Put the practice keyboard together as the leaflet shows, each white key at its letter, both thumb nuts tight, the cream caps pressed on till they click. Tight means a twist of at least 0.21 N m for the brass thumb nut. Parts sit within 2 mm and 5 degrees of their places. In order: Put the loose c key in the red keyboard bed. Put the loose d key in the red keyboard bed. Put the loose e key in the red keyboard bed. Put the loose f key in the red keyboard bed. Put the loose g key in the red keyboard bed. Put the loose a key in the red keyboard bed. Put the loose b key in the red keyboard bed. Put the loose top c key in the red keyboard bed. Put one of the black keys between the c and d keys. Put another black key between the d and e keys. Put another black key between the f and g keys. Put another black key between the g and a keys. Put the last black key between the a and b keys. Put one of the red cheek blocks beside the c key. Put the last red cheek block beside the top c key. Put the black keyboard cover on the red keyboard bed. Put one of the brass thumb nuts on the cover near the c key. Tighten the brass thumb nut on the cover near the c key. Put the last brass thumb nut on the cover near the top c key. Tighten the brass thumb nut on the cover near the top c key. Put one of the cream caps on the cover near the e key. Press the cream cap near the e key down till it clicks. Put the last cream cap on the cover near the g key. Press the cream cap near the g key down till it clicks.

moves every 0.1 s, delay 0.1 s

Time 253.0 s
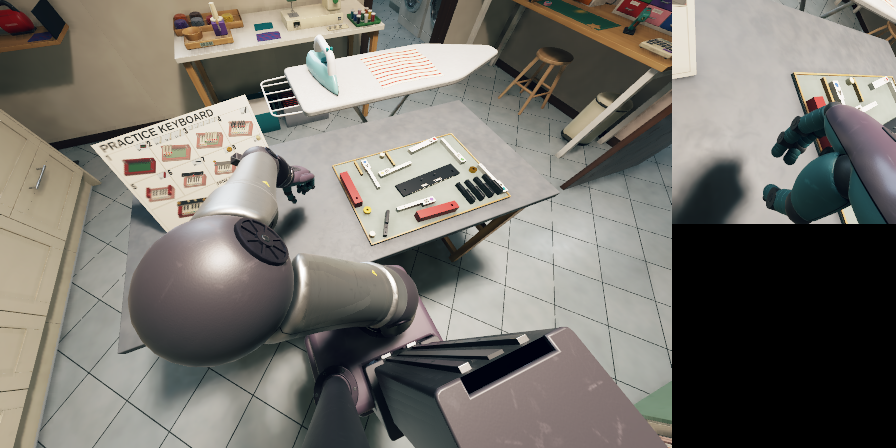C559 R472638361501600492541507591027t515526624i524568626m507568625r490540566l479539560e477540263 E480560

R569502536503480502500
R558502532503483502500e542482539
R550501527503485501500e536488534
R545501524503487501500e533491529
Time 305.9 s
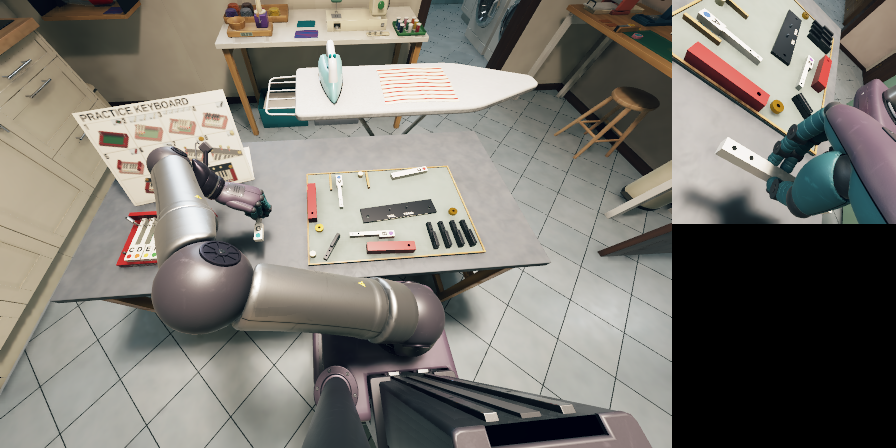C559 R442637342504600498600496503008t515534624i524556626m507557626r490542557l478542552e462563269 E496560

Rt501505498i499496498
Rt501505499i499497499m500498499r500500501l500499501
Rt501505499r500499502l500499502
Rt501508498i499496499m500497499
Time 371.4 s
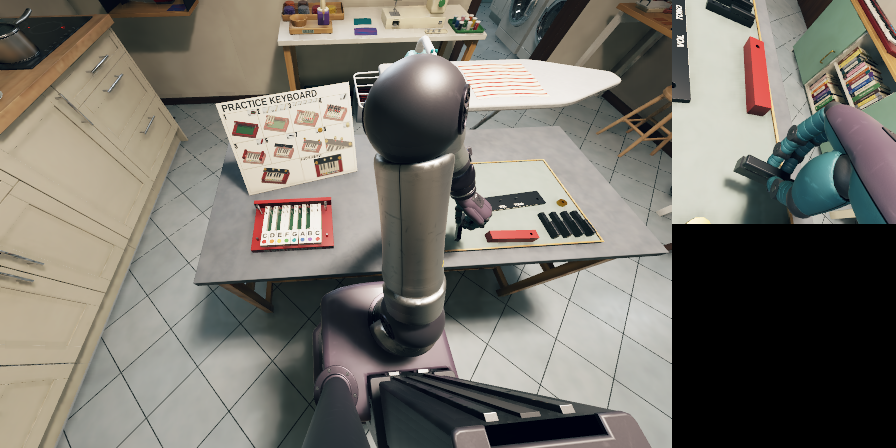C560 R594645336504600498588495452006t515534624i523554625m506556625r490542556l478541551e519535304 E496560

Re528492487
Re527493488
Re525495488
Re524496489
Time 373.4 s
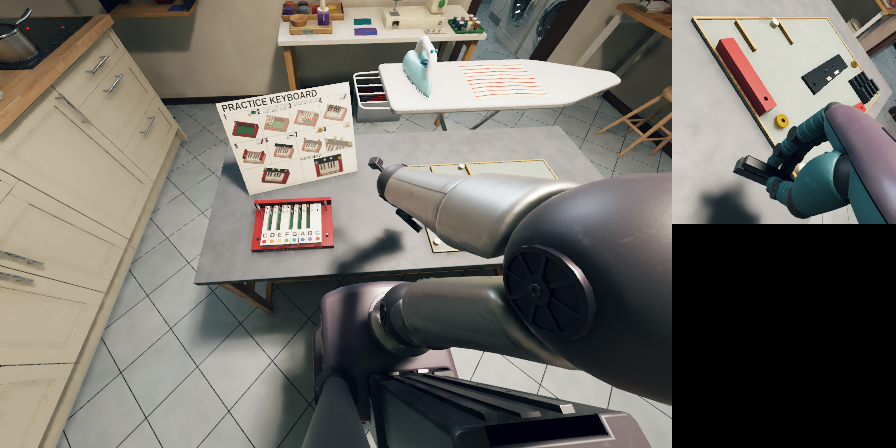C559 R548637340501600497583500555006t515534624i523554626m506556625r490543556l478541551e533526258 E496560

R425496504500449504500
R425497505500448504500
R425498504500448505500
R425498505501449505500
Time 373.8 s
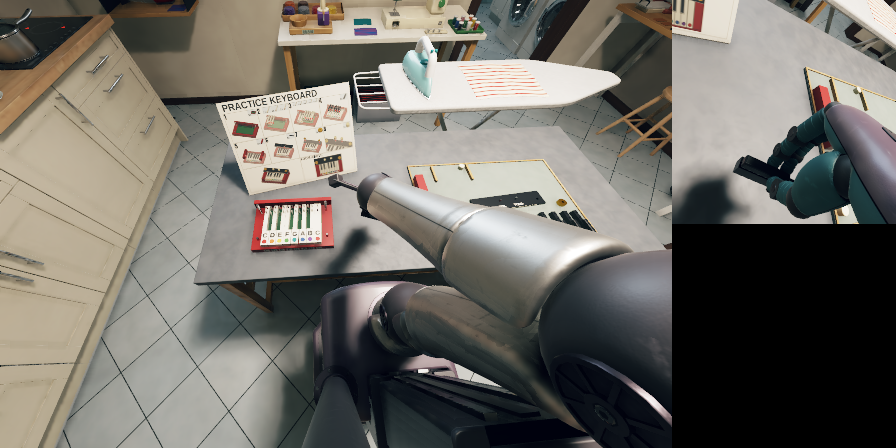C559 R520635342500600497532503595006t515534624i523554626m506556625r490543556l478541551e536528251 E496560

R431499505501453505500
R439499505502458504500
R447499504501463504500
R452499504501467503500
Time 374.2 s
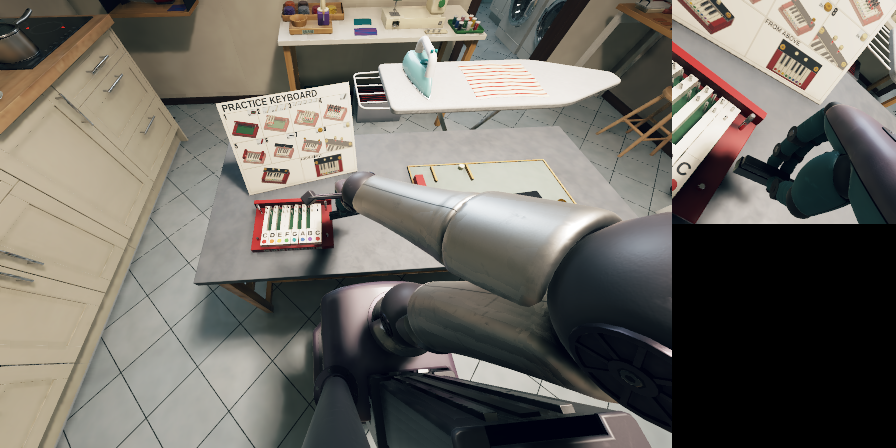C559 R500635343498600496485503599006t515534624i523554626m506556625r490543556l478541551e538527256 E496560

R456499504501470503500
R459499504501473503500
R461499503501474503500
R458499503501472503500
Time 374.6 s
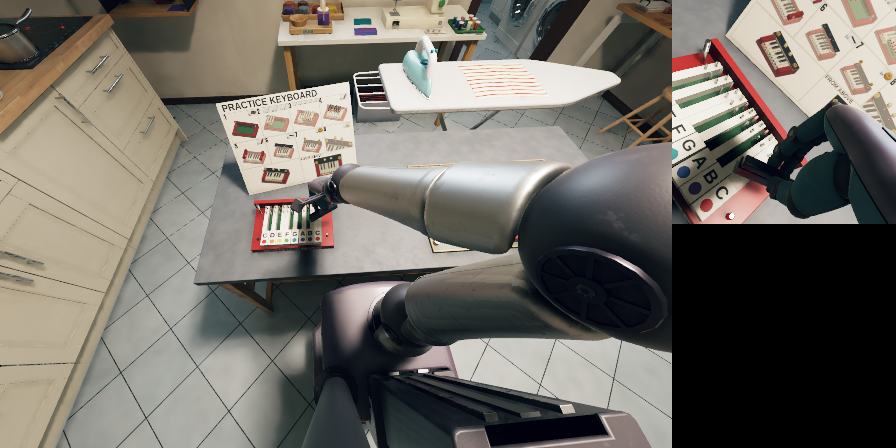C559 R485635344497600496451502587006t515534624i523554626m506556625r490543556l478541551e536526265 E496560

R452498503502467503500
R446498504502462504500
R438497504503457504500
R433499505503454505500
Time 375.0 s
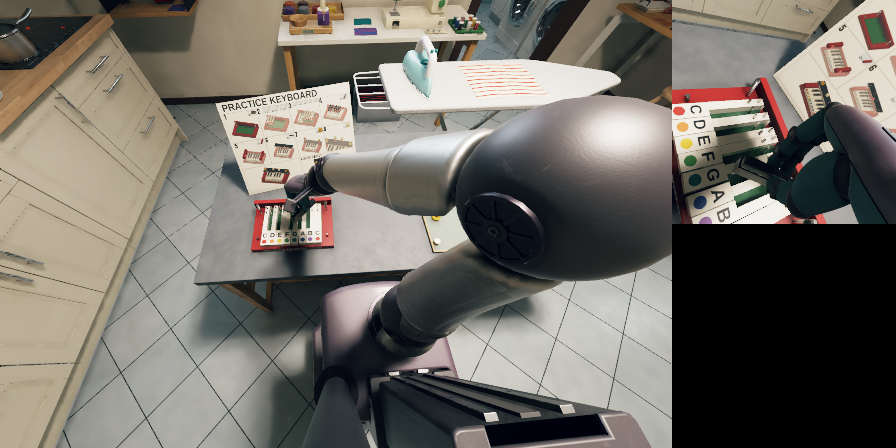C559 R470635345496600496424500565006t515534624i523554626m506556625r490543556l478541551e528526273 E496560

R434503504503455505500
R441509503502460504500
R460519502501472503500
R478526500501484502500
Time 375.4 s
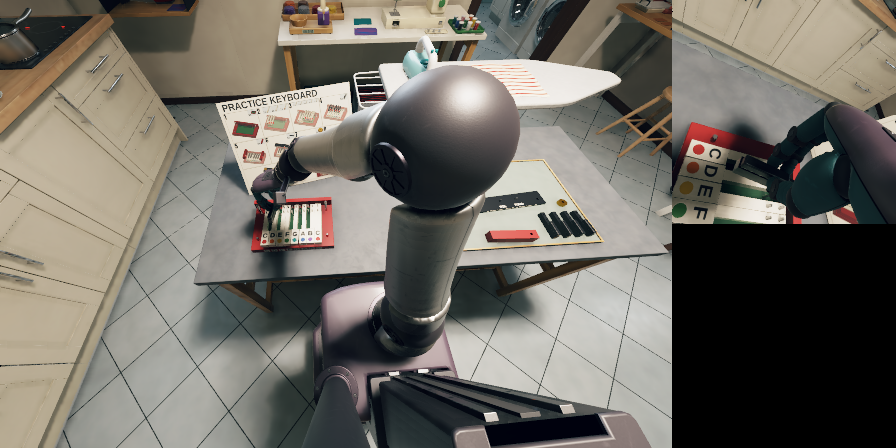C560 R447636347494600497401495515006t515534624i523554626m506556625r490543556l478541551e513532291 E496560

R493522500
R499512499500498501500
Rt502512497i498491496m500497499
hold
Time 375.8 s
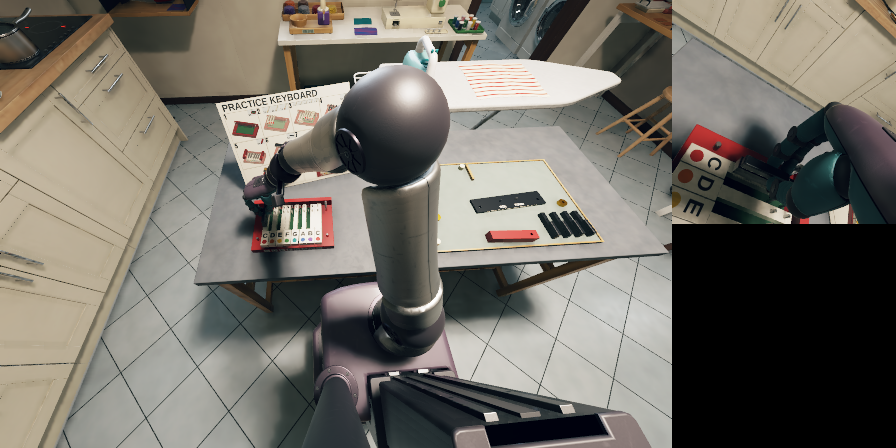C560 R443643347493600496400493506006t515534624i523554626m506556625r490543556l478541551e510534296 E496560

hold
hold
R503504502500501498500
R505509504500503497500
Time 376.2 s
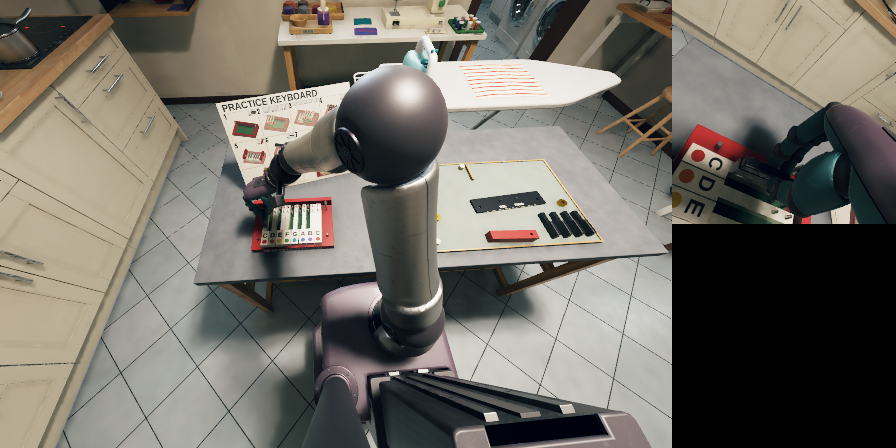C560 R443643347493600496400493506006t515534624i523553625m507556625r490543556l478541551e510534297 E496560

hold
R503505501
hold
R501500499
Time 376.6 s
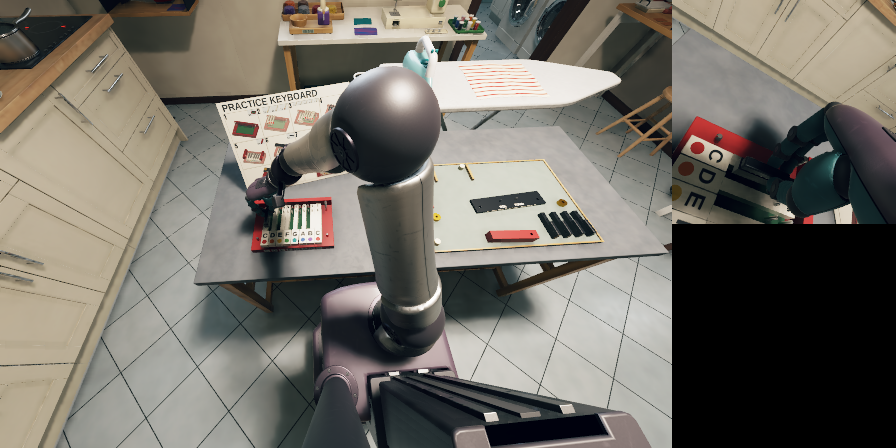C560 R444645348495600496400496508006t515534624i523553625m507556625r490543556l478541551e509535298 E496560

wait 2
R501502500500500499500
R501504500499500498500
R500506500t504513496
R500505499
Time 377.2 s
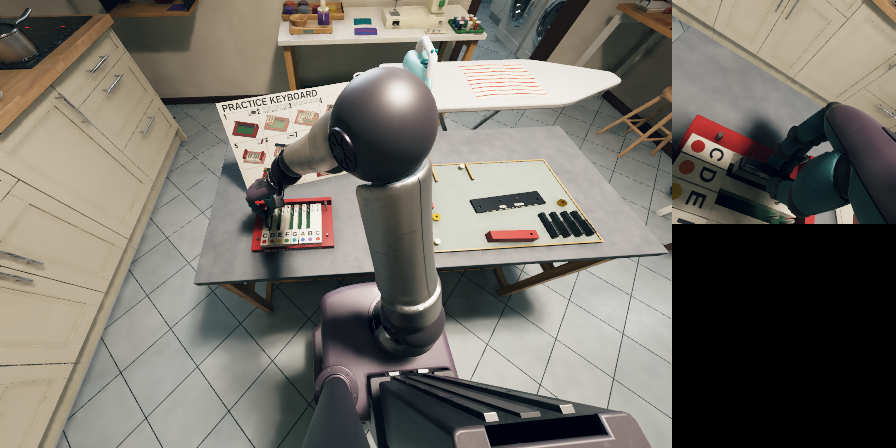C560 R444647348497600495400497508006t515534624i523553625m507556625r490543556l478541551e508535298 E496560

R501504499
R501504500
hold
hold
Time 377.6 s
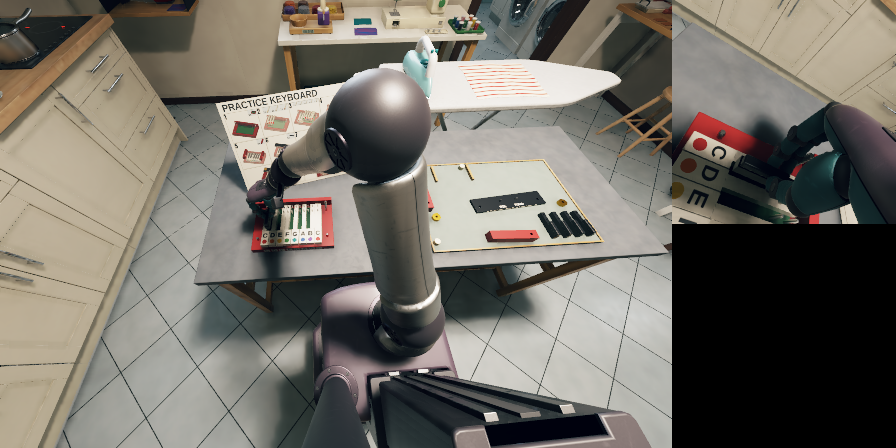C560 R444648348497600495400498508006t516534624i523554625m507556625r490543556l478541551e508536299 E496560

hold
R501500500499499501500
R502501500498498501500t502512497
R502503500497498501500
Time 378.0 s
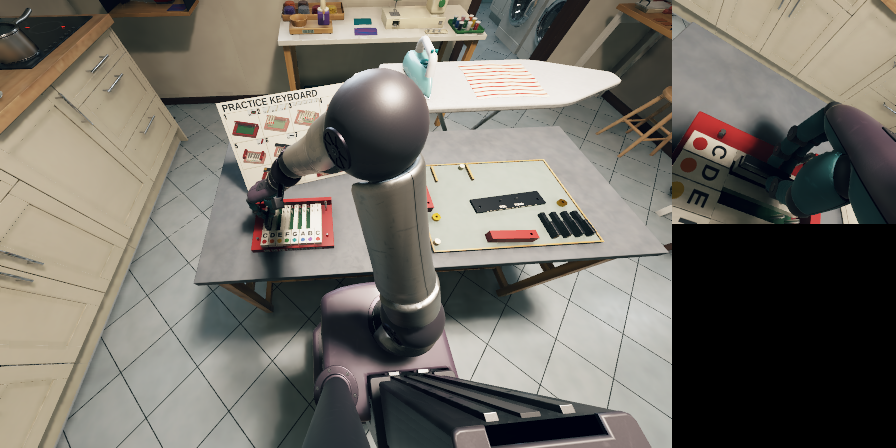C559 R444648348497600495400497508006t516534624i523554625m507556625r490543556l478541551e508536300 E496560

R501505500
R501506500499499501500
R501506499
R501507499
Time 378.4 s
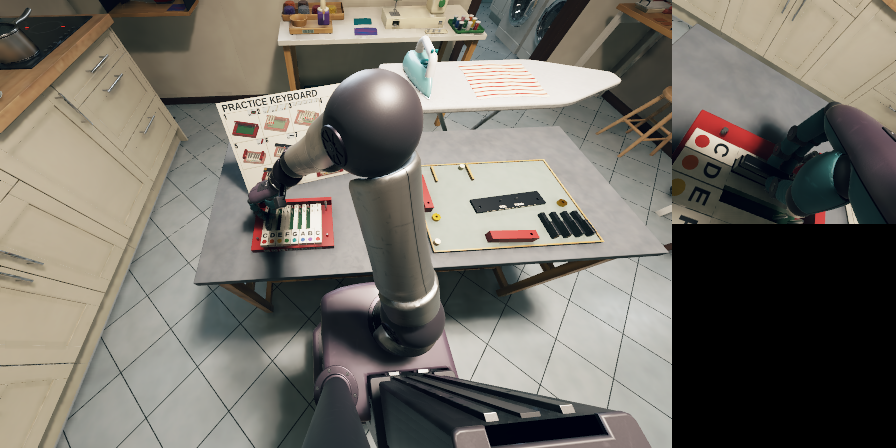C560 R444650348496600492400497506006t516534625i523554625m507556625r490543556l478541551e507537302 E496560

R501507499501500500500
hold
hold
hold
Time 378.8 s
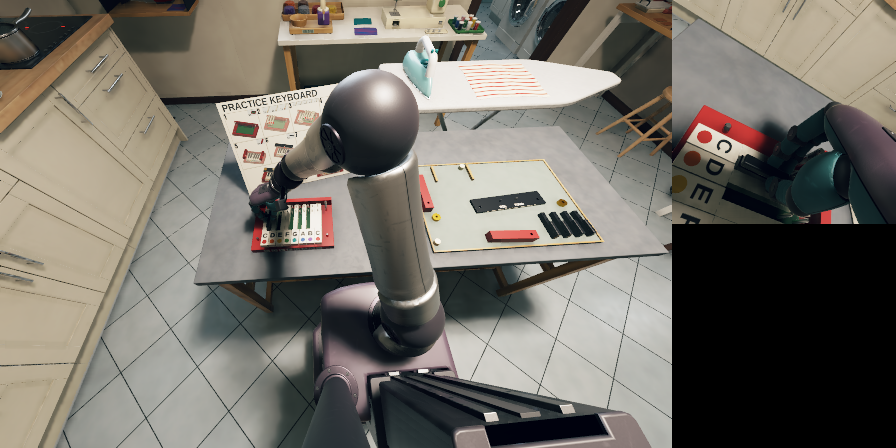C560 R444652348496600493400497506006t516534625i523554625m507556625r490543556l478541551e507538303 E496560

hold
R503499499500498500500t500506498i499496498m500499499
R504499499500496501500t501500500i500499500m500499500
R504499500500496501500t500498500i500502500m500502500
R503498499t500497500i500503500m500503500
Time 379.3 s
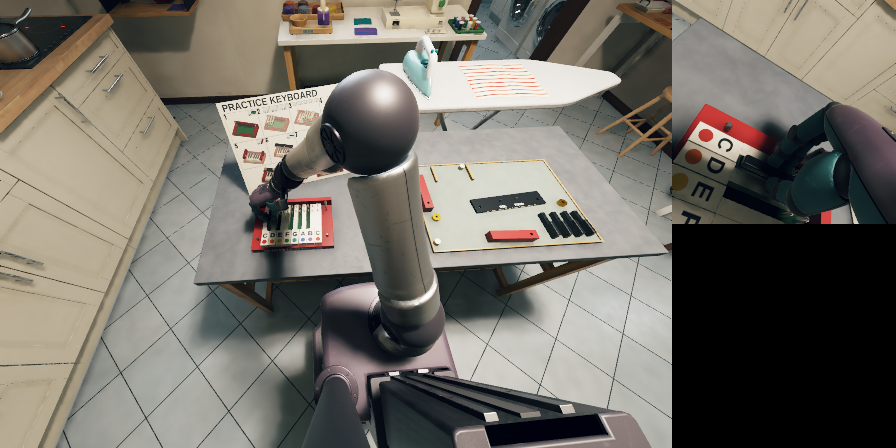C560 R445652348496600493400496504008t516533625i523555626m507557625r490543556l478541551e507538304 E496560

R502494499
R501489499t501500500
R501486499t500501500
R502486500499499499500i500502500m500501500r500499501l500500501
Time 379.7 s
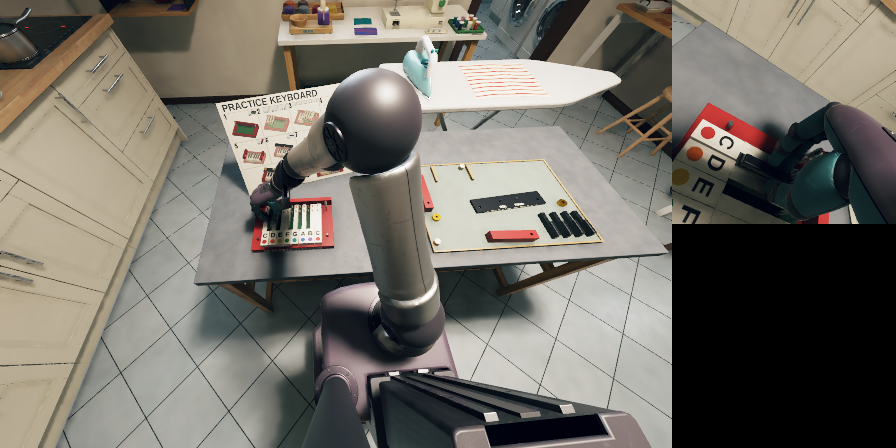C560 R445651348496600493400496502013t515531625i523557625m507559625r490543556l478541551e508537303 E496560

R506491503495496497500t500501500i500503500r500498503l500499503
R511496506490494496500t500501500r500499503
R511501506491494496500t499501500r500498506l501498505
R508503503t499501500r500499505l500500504
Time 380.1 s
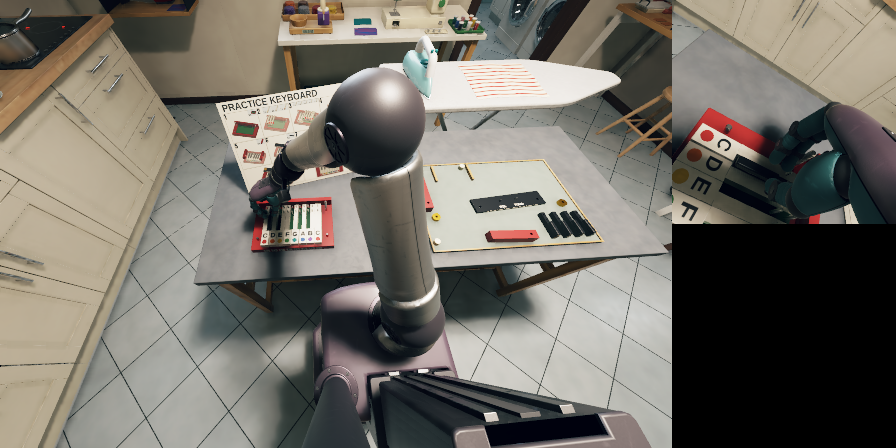C560 R447648349499599486400499498013t516532625i523560625m507560625r490542559l478540554e507538305 E496560

R503505500r500500504l500500503
R502506499r500500502l500500502
R501505499r500500502
Rl501500501
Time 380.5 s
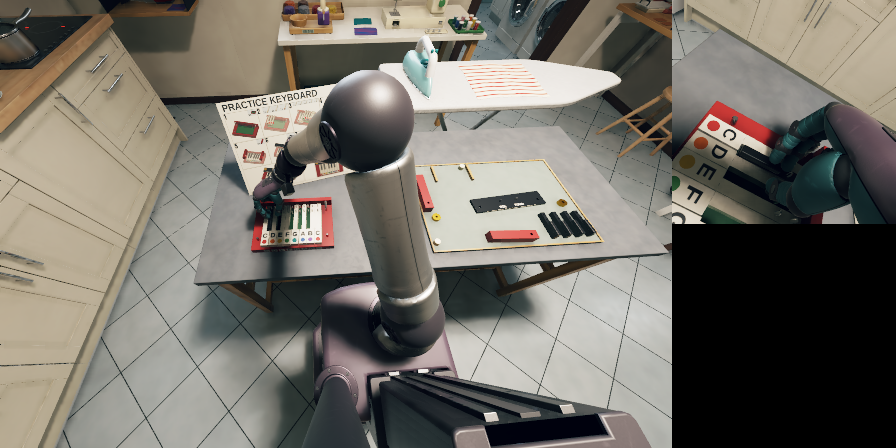C560 R448650349501599483400500496012t515533625i523560625m507560625r490541564l478540558e506540306 E496560

Rr500500502l501500501
hold
hold
Rl500500501
hold
R501499499
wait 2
R501484499
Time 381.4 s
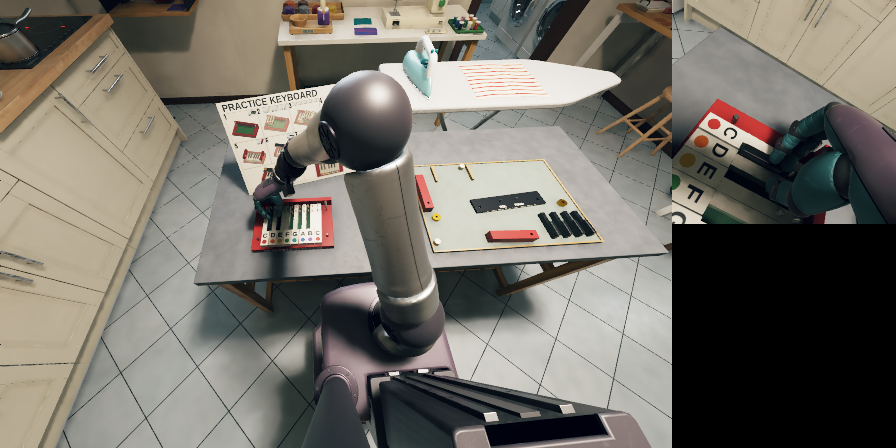C560 R448650349501599483400500496012t515533625i523560625m507560625r490541566l479539560e506540306 E496560

R505471499500501500500t500495500i500505500m500506500
R522462499500507499500
R543466499501514497500
R565477499501522496500
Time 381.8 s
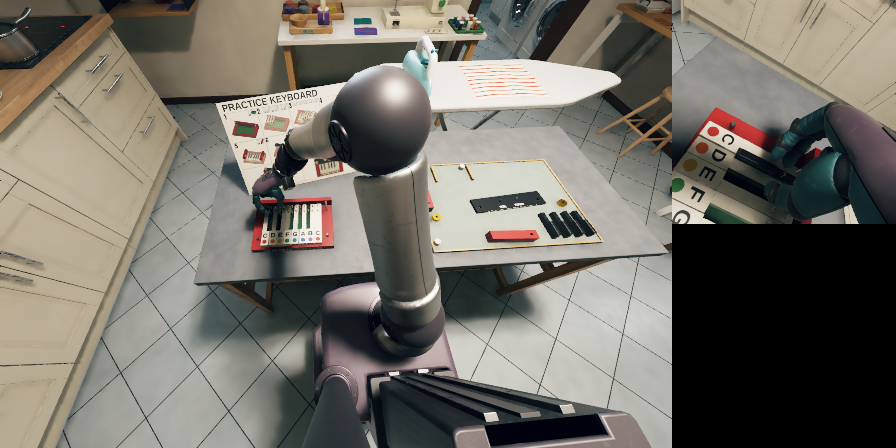C560 R452642349501599483400501500021t515529625i523565625m507565625r490541566l479539560e509537302 E496560

R579488498502527495500
R588496498502530495500
R591499497502531495500
R591500497502531495500
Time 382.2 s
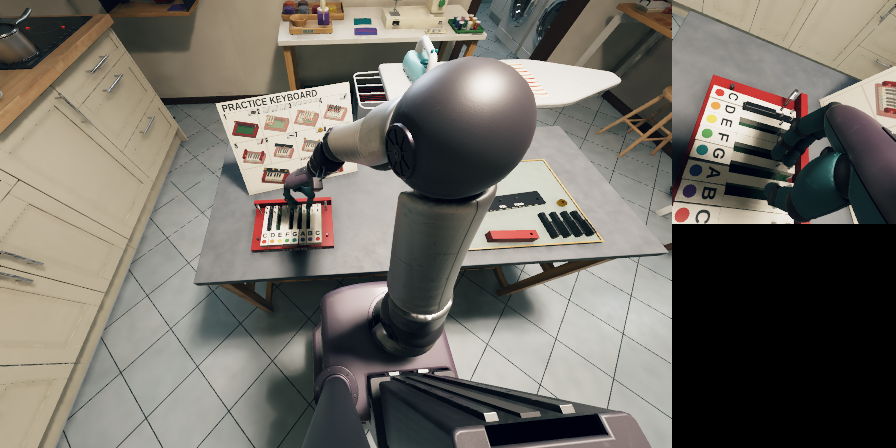C560 R480638349501599485406506534023t515528625i523565625m507566625r490541566l479539560e523528285 E496560

R591501497502532495500
R591501498502532495500
R592501498502532495500
R592501498502531495500
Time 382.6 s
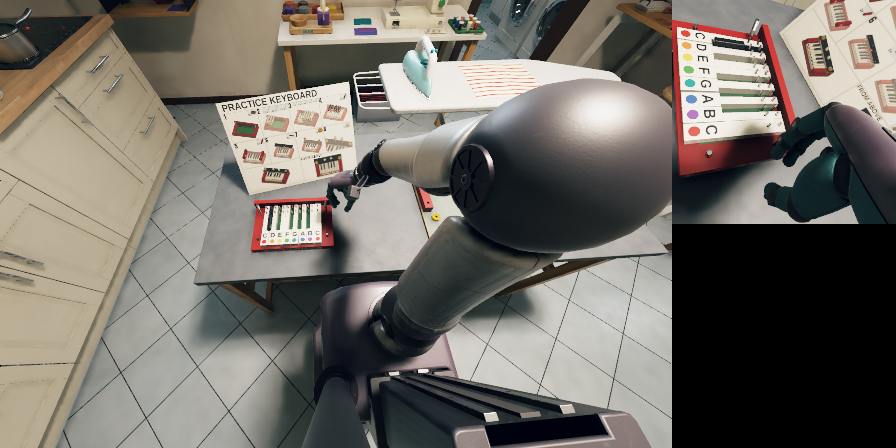C559 R506638348501599487422509562023t515528625i523565625m507566625r490541566l479539560e530526276 E496560

R592501498502531495500
R591500498502531495500
R592500498502531495500
R592501498502532495500
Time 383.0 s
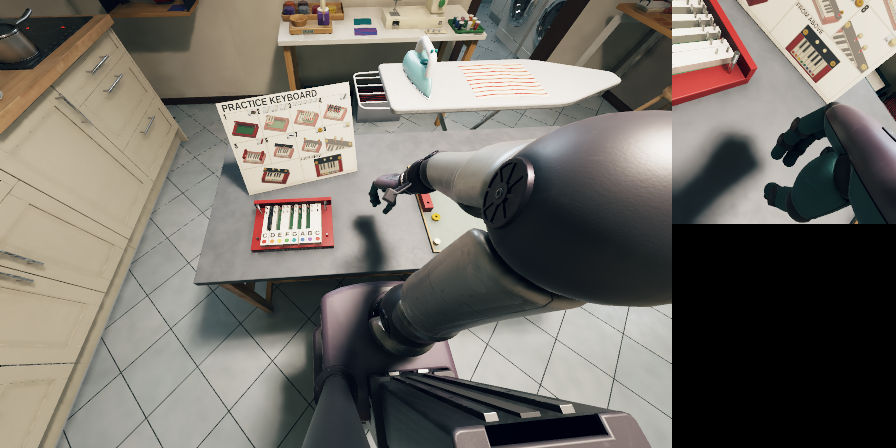C559 R536638347501599489449510585023t515528625i523565625m507566625r490541566l479539560e533526269 E496560

R592501499502532495500
R592501499502532495500
R593500499502531496500e499503534
R593501499502531496500
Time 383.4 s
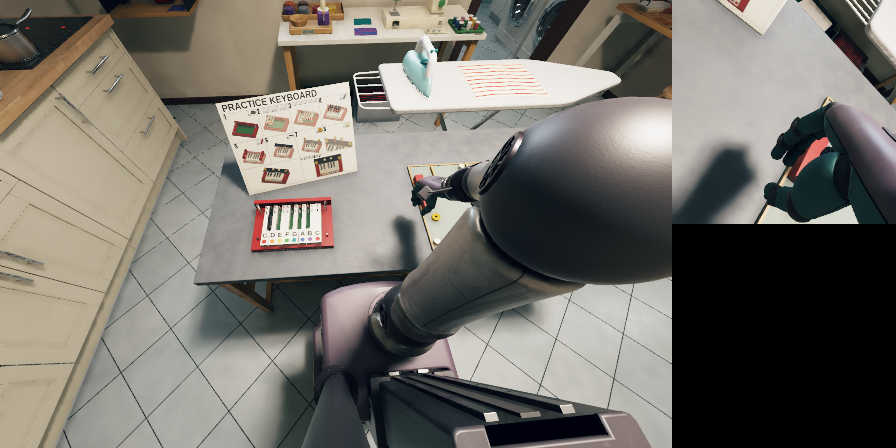C559 R569638346501600491488509599023t515528625i523565625m507566625r490541566l479539560e533526274 E496560

R593501499502532496500
R593501499502532496500
R593501499502532496500
R593502498502532496500
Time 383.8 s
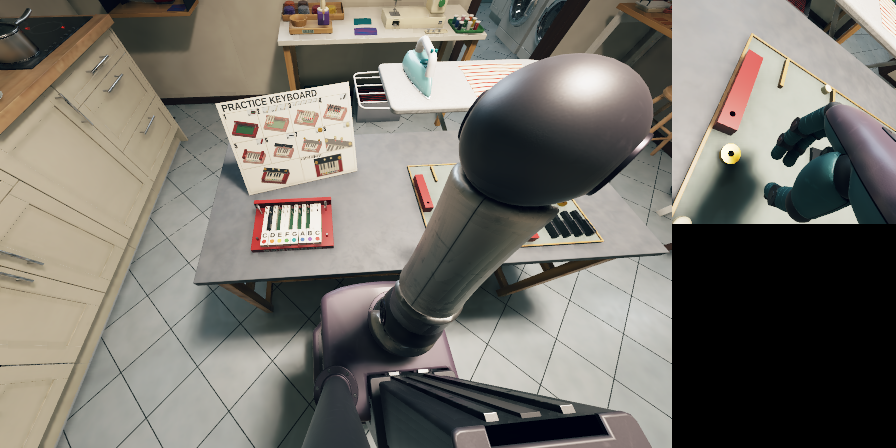C559 R596639345501600492519507598023t515528625i523565625m507566625r490541566l479539560e534528286 E496560

R592503498502532496500e525521555
R592503499502532497500e529526555
R592503499503532497500e532531554
R592504499503532497500e536536552
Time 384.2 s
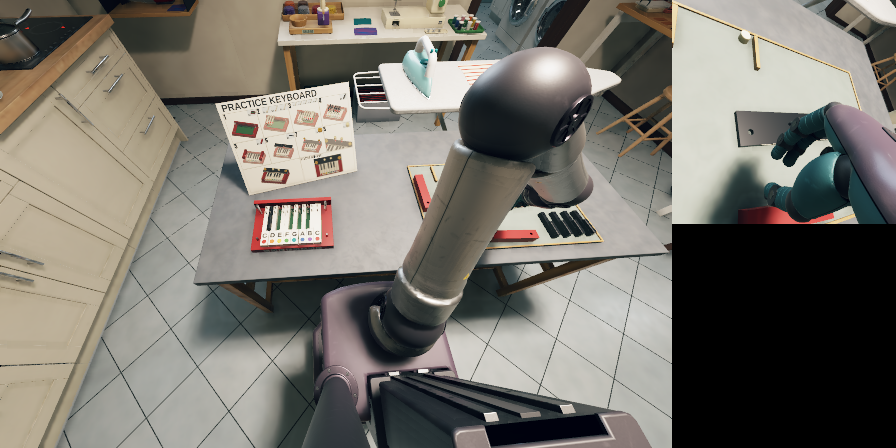C560 R629640344502600494557504582023t515528625i523565625m507566625r490541566l479539560e545536308 E496560

R591505499503532497500e538541550
R591505499503532497500e540547548
R591505499503532497500e543553545
R591505499503531498500e546560541
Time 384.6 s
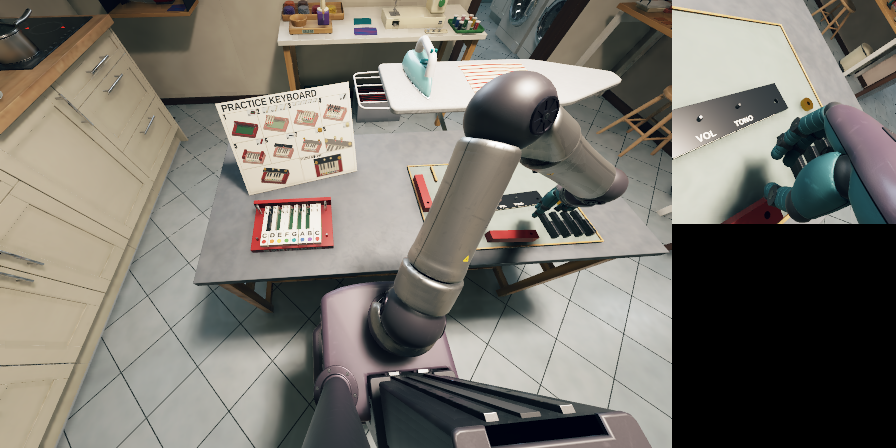C560 R655641343502600496580501560023t515528625i523565625m507566625r490541566l479539560e554546320 E496560

R591505500503531498500
R591505500503531498500
R588505500502531498500
R575505500502527498500
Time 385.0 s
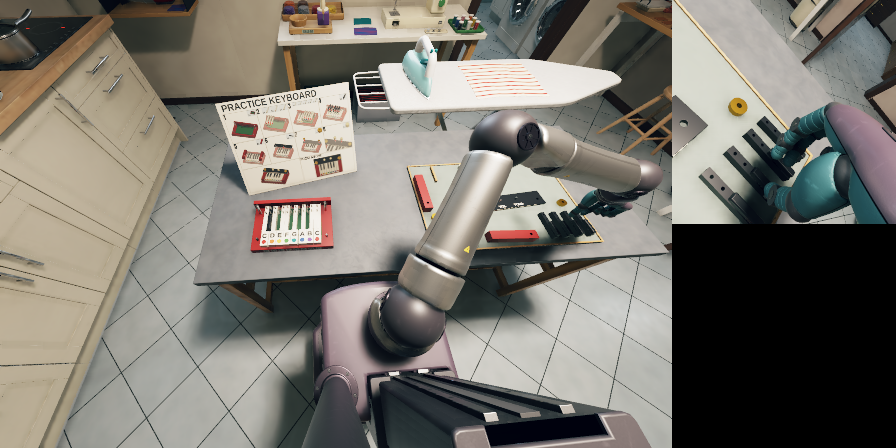C560 R689642342503600498597498524023t515528625i523565625m507566625r490541566l479539560e575573332 E496560

R558505500502521499500
R534504501501513499500
R516502501
hold
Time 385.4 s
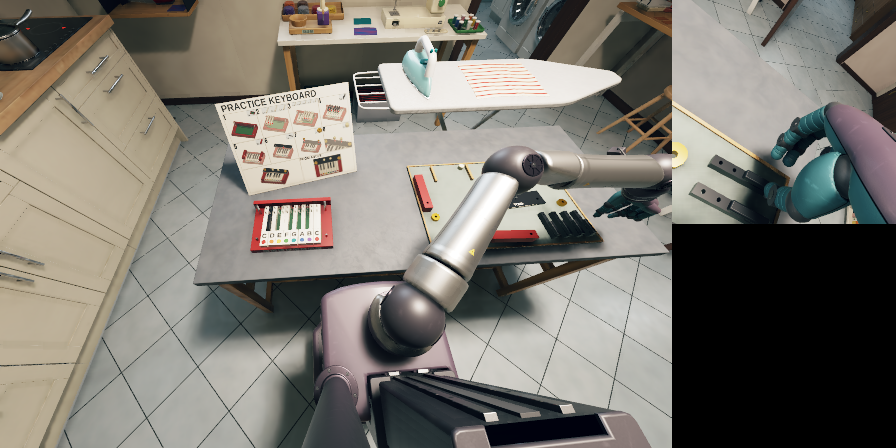C560 R704644342503600499600497505023t515528625i523565625m507566625r490541566l479539560e587586330 E496560

hold
hold
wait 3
R497499499
hold
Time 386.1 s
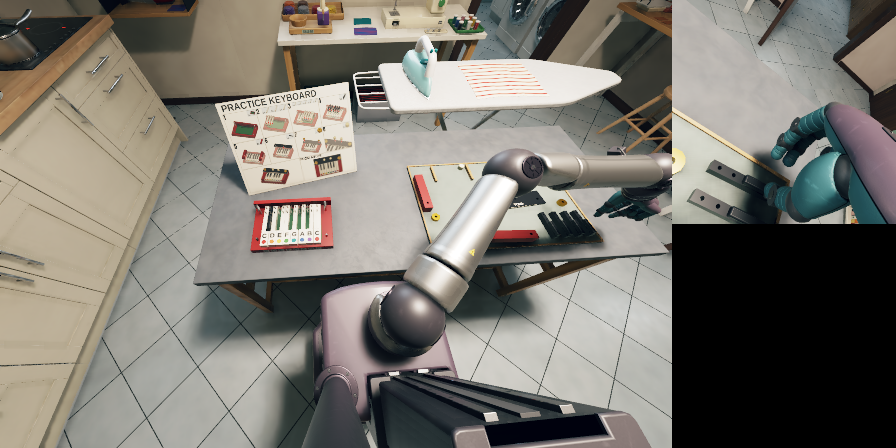C560 R704644342503600499600497505023t515528625i523565625m507566625r490541566l479539560e587587330 E496560

R498499499
hold
hold
R498509497501498499500e498504503
R497518495502497499500
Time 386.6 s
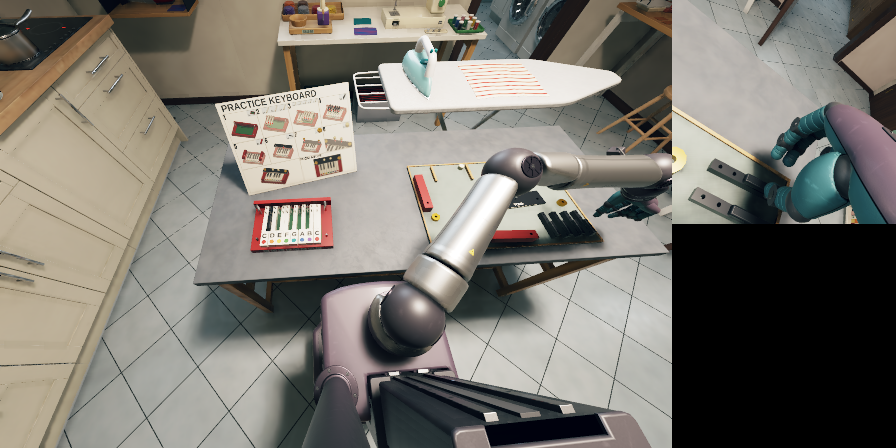C560 R704645342504600499600496505023t515528625i523565625m507566625r490541566l479539560e587587331 E496560

R497525495502496499500
R498525496
R499524497
R499522498t500507500i500495500m500495500
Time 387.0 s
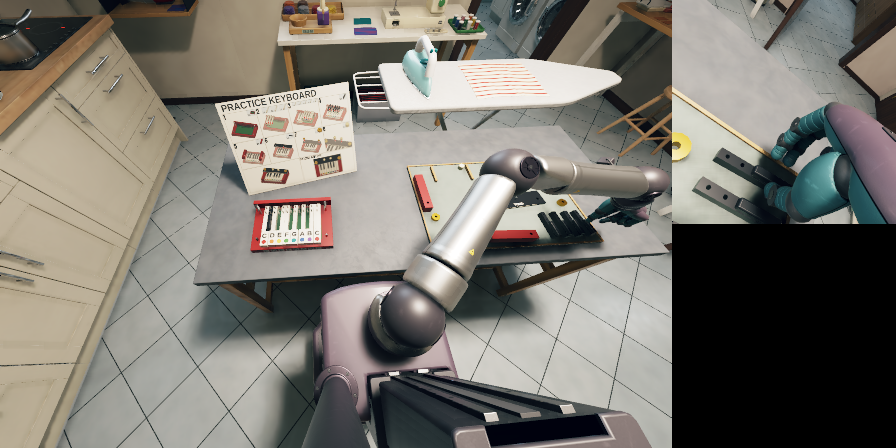C560 R704653341504600501600496509023t515528625i523565625m507566625r490541566l479539560e587588331 E496560

R499516499
R499509499t500507500i500495500m500495500
Rt500506500i500495500m500495500
Rt500506500i500495500m500495500
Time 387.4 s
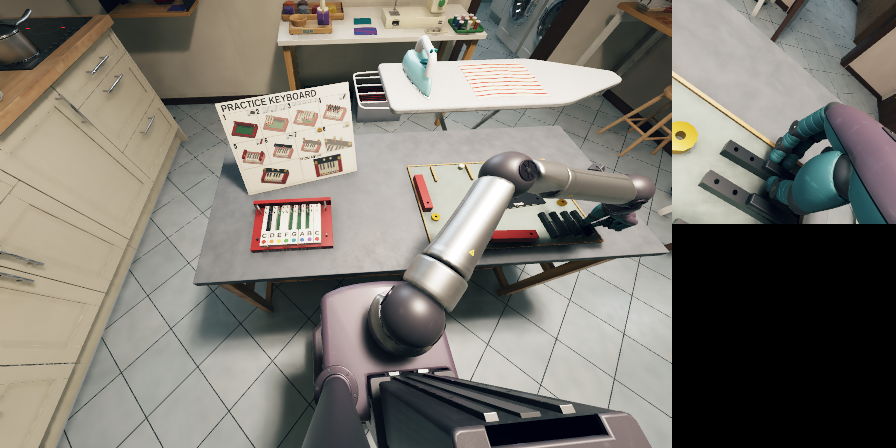C560 R704657341504600501600496509009t515536625i523560626m507560625r490541566l479539560e587590331 E496560

Rt500502500m499495500
Rt501505498i500498499m499498499r500500499
Rt501511496i499496498m499497498r500500497l500500498
Rt502516494i499494497m500495497
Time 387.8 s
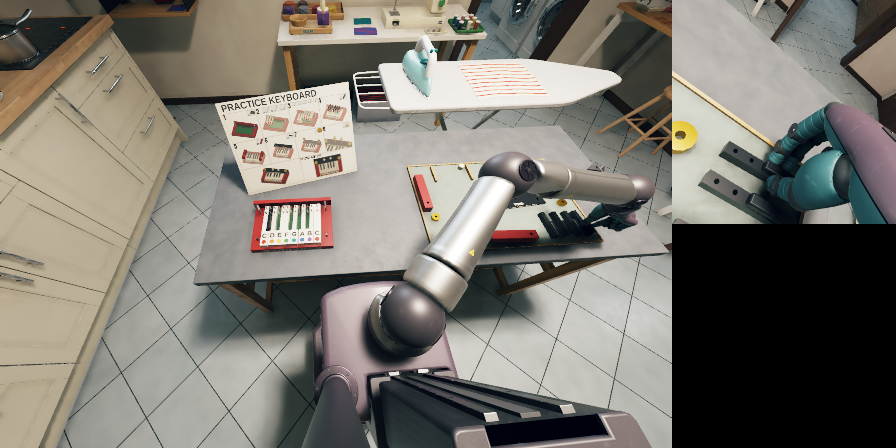C560 R704657341504600501600496509007t515536625i524558626m506558626r490541566l479539560e587590331 E496560

Rt501514495r500500497l501500497
R499497499i499493498m500493497r500500497
R499487499l501501498
R500475499r500500497l500500498
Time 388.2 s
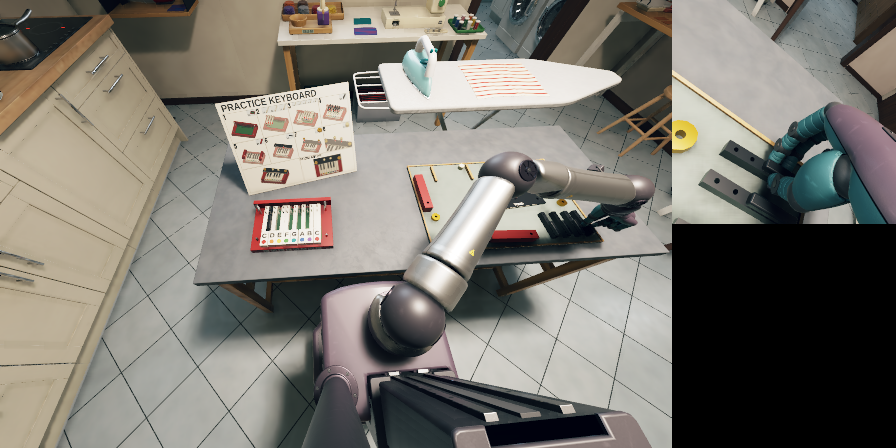C560 R703657341504600501600496509006t515538624i524558626m507558625r490541562l479540556e587589331 E496560

R500465500
R500463500r500500497l500500498
R499473499
R499484499r500501497l500501498
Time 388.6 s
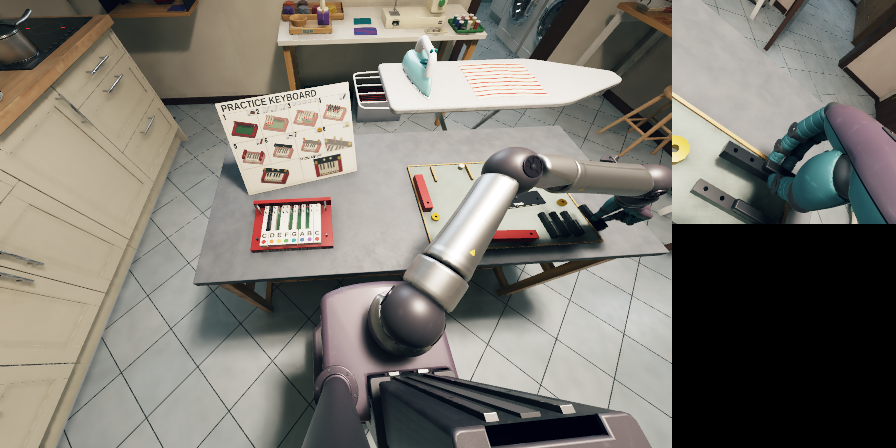C560 R704647341504600501600495509006t515537624i524558626m507558625r491540559l479540554e586586331 E496560

hold
hold
Rr499501499l500501498
hold
R491498499e493499506
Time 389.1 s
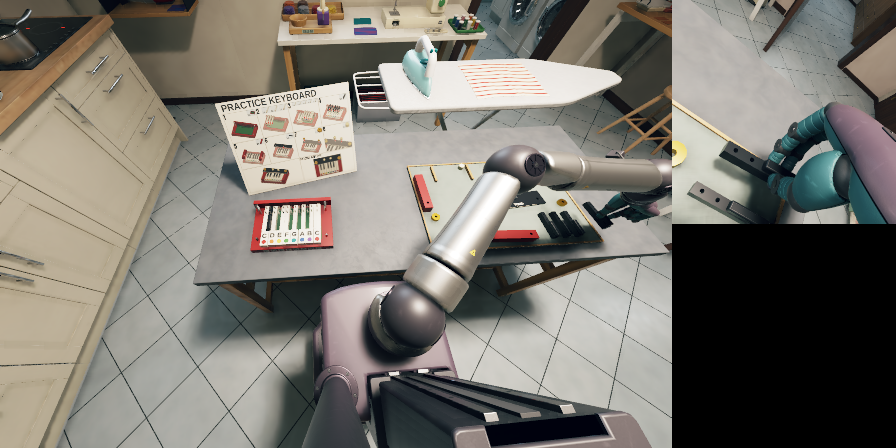C560 R704645341504600501600496509006t515537624i524558626m507558625r490542556l478541551e586584330 E496560

R477496500
R457493501
R436491501500501500500
R421490500e428462519
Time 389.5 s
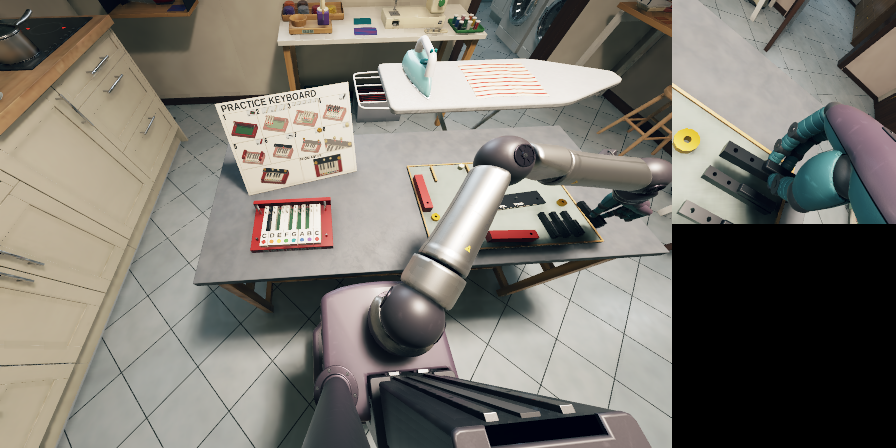C560 R693643341505600501600495508006t515537624i524558626m507558625r490542556l478542551e576578335 E496560

R412490500e421462515
R410490500e418465509
R409490499e417469502
R410490499499501501500e416474497
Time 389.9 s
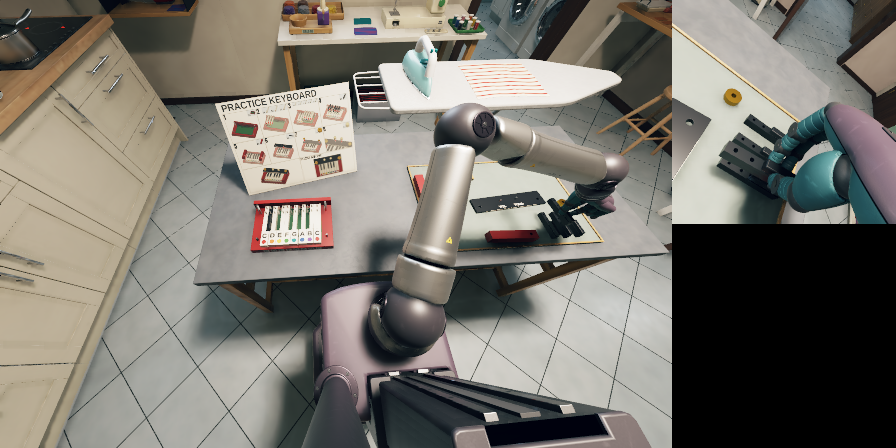C560 R664640342505600501600495508006t515538624i524558626m507558625r490542556l478542551e550566339 E496560

R410491499e414480492
R410492500e413487488
R410493500
R410494500499501500500
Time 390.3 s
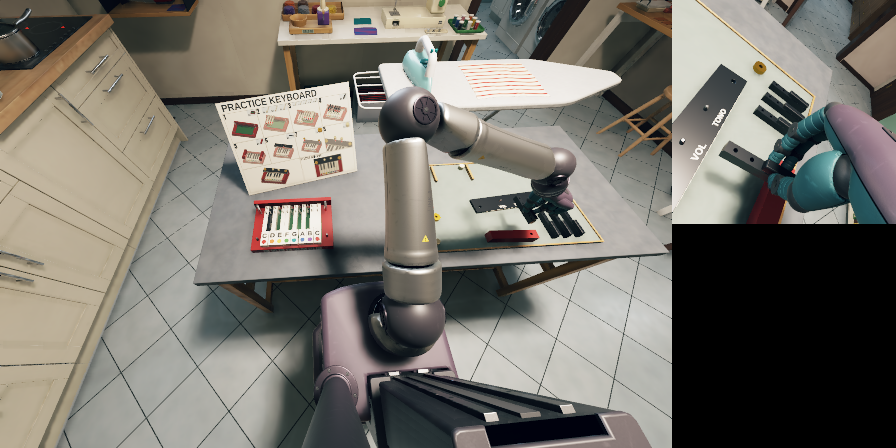C560 R635637343505600501600495507006t515538624i524558626m507558625r490542556l478542551e521560336 E496560

R410494500e407512475
R411495500e406522471
R411496500e407530464
R411497500e411537457
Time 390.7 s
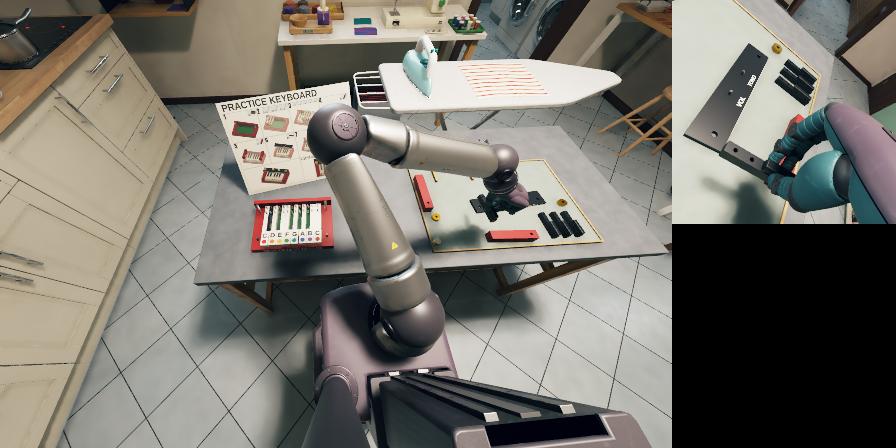C560 R606636344506600500600494506006t515538624i524558626m507558625r490542556l478542551e491565327 E496560

R411498500499501501500e415544449
R411498501e422548441
R411498501e431551435
R411498501e440551429
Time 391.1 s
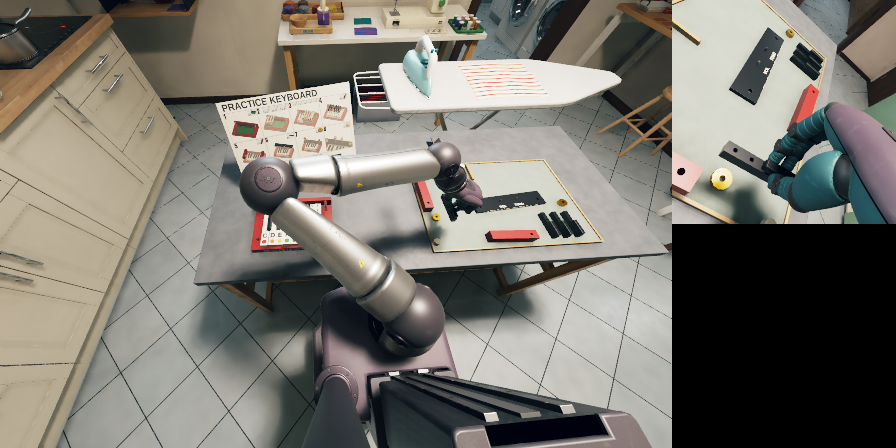C560 R580635344505600500600495506006t515538624i524558626m507558625r490542556l478542551e470575315 E496560

R411498501e452549427
R411498500t502513496i498492497r500501499e463546426
R411498500499501500500
R411498501
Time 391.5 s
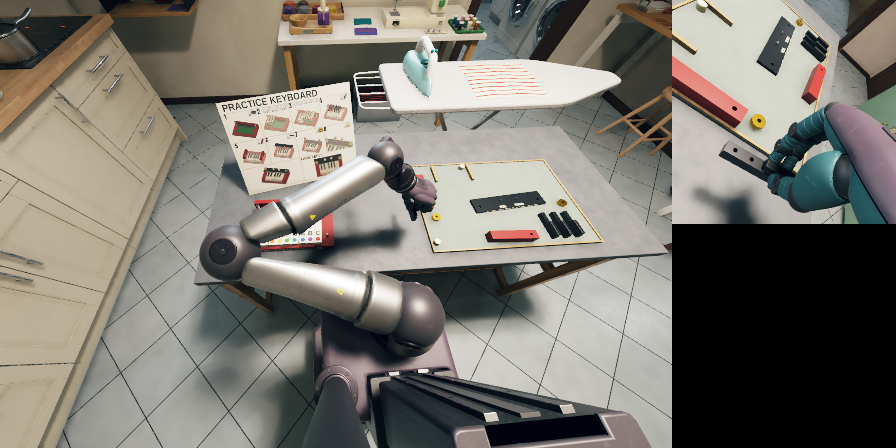C560 R547635345505600500600495505006t515537625i523558625m507558625r490543556l478542551e450596285 E496560

R411499501
R411499501e494526448
R410499501500501501500e497524456
R410498501e499520465
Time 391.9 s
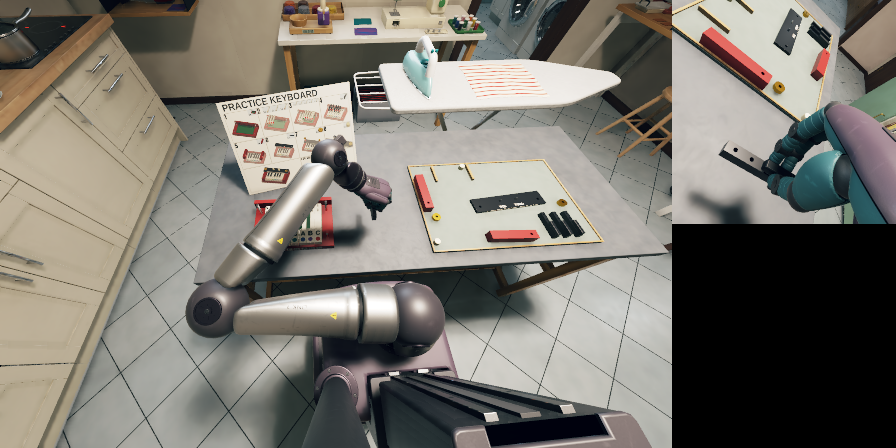C559 R518635346506600499600494505006t515537625i523558625m507558625r490543556l478542551e446605267 E496560

R410498501499501501500e501512475
R410498501e501507482
R410499501499501501500e501504489
R410499501499501500500e501491494
